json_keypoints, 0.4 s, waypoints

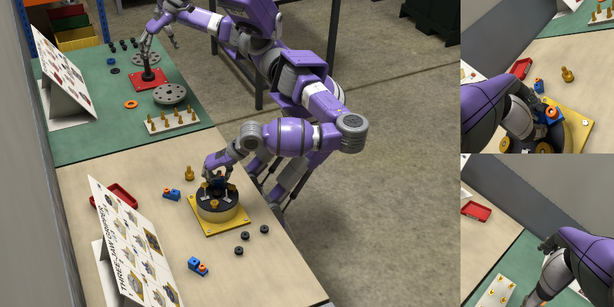R 422 -156 331, 0 0 -100, 100 0 0, 96, tips 15 -12 123, 21 106 124, 4 106 125, -13 107 122. L 424 324 101, 0 0 -100, -85 53 0, 18, tips 15 -30 124, 24 -62 125, 6 -62 125, -10 -40 64. Base. Camera 888 1447 1211, -32 -70 -64, -90 43 -2
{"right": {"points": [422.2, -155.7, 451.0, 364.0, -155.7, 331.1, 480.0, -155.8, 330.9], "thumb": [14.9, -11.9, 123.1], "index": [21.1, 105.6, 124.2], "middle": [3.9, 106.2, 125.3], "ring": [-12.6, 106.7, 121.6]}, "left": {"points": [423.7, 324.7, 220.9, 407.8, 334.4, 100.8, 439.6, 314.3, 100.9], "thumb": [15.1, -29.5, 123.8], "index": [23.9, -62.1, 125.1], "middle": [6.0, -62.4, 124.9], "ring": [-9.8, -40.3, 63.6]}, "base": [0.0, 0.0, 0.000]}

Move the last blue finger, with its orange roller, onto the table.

{"right": {"points": [422.1, -155.7, 451.1, 363.9, -155.8, 331.2, 479.9, -155.8, 331.0]}, "left": {"points": [423.7, 324.9, 238.5, 414.1, 330.4, 118.5, 433.3, 318.3, 118.6], "thumb": [18.1, -53.5, 115.8], "index": [21.7, -49.5, 121.0], "middle": [5.5, -50.0, 119.5], "ring": [-9.8, -40.3, 59.0]}, "base": [-0.1, 0.0, 0.000]}
